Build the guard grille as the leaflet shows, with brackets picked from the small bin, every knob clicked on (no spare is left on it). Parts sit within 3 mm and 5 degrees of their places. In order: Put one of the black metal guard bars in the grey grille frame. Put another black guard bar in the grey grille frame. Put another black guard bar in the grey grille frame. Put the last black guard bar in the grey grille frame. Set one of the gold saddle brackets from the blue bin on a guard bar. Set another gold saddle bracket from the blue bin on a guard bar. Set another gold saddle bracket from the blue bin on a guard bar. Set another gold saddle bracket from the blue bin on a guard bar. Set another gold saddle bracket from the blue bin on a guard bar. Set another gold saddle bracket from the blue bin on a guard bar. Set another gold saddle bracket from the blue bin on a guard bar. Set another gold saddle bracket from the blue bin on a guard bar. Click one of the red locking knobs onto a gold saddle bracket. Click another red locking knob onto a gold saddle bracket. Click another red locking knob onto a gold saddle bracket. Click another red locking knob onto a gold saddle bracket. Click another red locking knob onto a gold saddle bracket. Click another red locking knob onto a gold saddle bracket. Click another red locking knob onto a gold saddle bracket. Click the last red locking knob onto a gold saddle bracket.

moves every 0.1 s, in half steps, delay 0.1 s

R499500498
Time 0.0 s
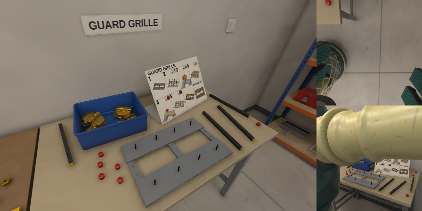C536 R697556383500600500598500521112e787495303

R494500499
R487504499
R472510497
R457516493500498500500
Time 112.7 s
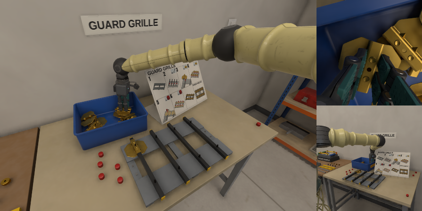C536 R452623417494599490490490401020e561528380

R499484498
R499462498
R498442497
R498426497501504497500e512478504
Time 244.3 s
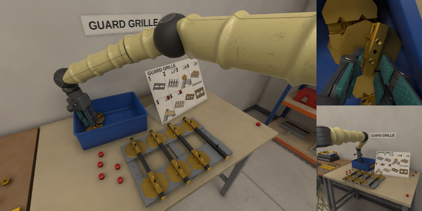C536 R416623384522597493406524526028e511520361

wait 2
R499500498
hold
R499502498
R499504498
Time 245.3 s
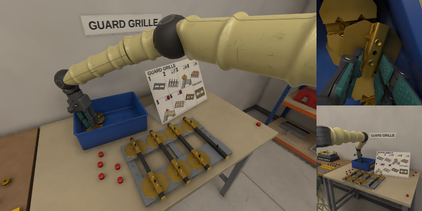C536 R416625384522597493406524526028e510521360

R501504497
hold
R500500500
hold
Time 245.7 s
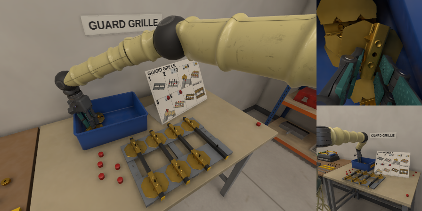C536 R416626384522597493406524526028e510522360

hold
hold
R499500498500500500472
hold
hold
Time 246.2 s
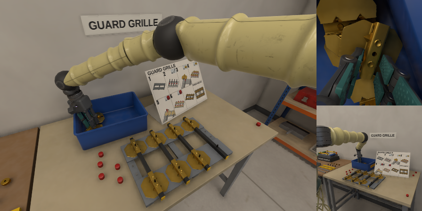C536 R416625384523597493406524526023e510522360

hold
hold
hold
R499500496
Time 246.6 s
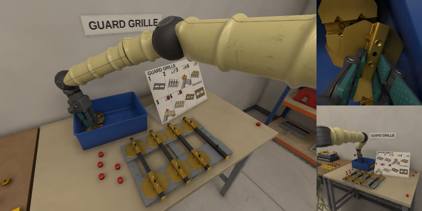C536 R416625385523597493407525526021e509522360

hold
R501496494
R503494491e515498509
R505490489
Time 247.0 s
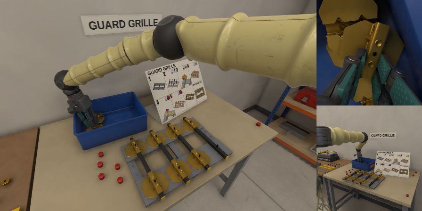C536 R417625384523597493407524526021e511521361

R506486491
R507480496
R508474497
R510468501
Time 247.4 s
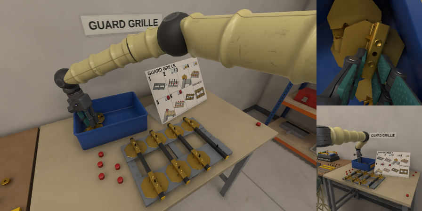C536 R418621383522597493406523526020e514519363

R511466502
R512464504
R516466502
R517472503
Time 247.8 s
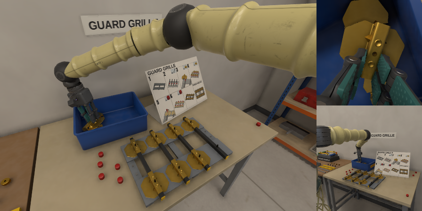C536 R421614384522597493406523526020e518514366

R514478503
R509484503
R507490500
hold
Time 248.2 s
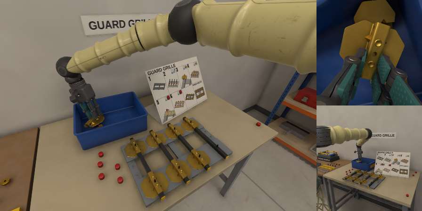C536 R423611384522597493406524526020e521512368

hold
hold
R499492498
R501482497501498502500
R502466499499494503500
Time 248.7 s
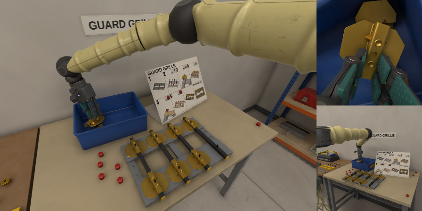C536 R423610384522597493406523526020e522511368

R502450499499492503500
R508440495501490504500
R521442491499488506500
R543458489499488506500
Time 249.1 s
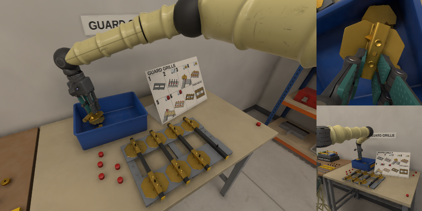C536 R425598383519598495404520518020e528504371

R563476487498488504500
R576492484498488504500e586496532
R579498482498488504500
R582500482498488504500
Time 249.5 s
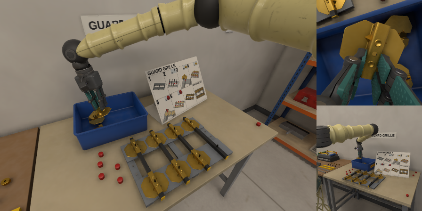C536 R438595381516599496402516510020e546502378

R583498481499488506500
R586498482499490506500
R589500482498490504500
R587498483498488504500e596512511
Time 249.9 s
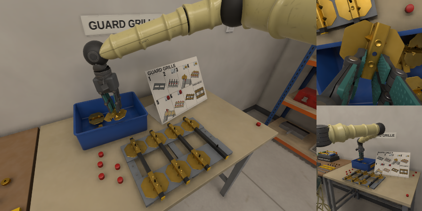C536 R457595377512599498401512502020e567501382

R586498482498488504500
R588500481498488504500
R589502482498488504500
R587500483498488504500
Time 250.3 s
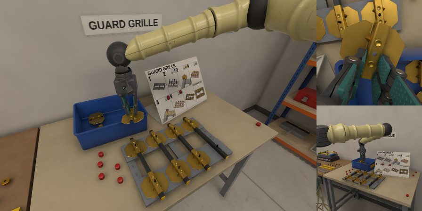C536 R476596373508600498401508492020e589504382

R584498483498488504500
R586500482498488504500
R588500481499488503500
R587498479501488504500
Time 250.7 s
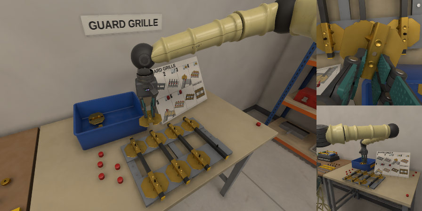C536 R495596370505600497402504483020e611507380

R586498477499488506500
R587500476498490504500
R587502479498490504500
R583504481498488504500
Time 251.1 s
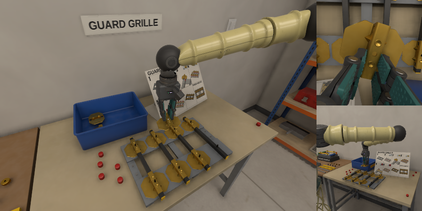C536 R514596365501600498403500475020e633512372

R581502481498488504500
R584502478501488504500
R588502478501488504500
R586504482499488506500
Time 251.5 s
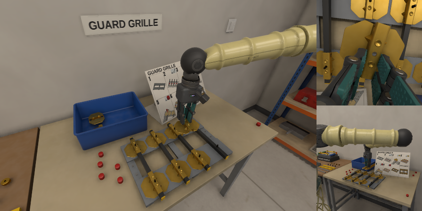C536 R532597361497600497406497466020e655518360

R579508486498488504500
R573524488499490503500
R569540485499490503500e565502443
R566548483499490503500
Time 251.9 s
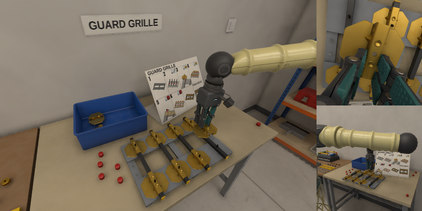C536 R551602358494600496410493457020e672521346

R561550484501490504500
R550548489499492503500
R537546495499494503500
R519540500
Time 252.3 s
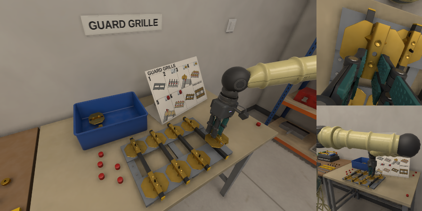C536 R562612356492600496413491452020e680521337

R509534499
R503522498
R501514497
R501508497
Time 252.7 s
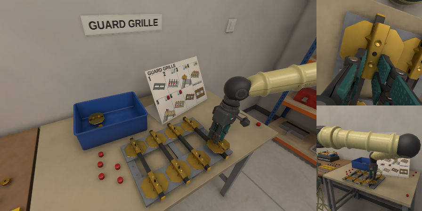C536 R564619356491599496413490451020e680521337

R501506497
R499504498
R497504499
R497504499
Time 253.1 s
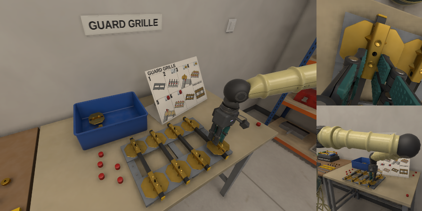C536 R564621355491599496413490451020e680522338

R500504500
hold
R502502499
R499502498
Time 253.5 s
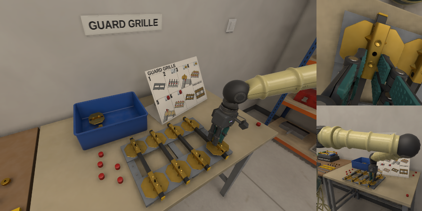C536 R564622356491599496413490451020e679522338

hold
hold
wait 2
R499500498
hold
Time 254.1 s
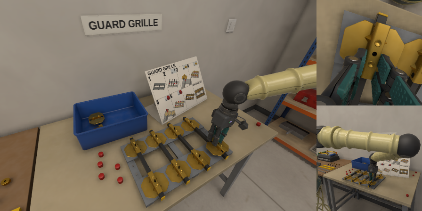C536 R563622356491599496413490451020e679522338

R501500497
R501502497
R499504498
R500504500
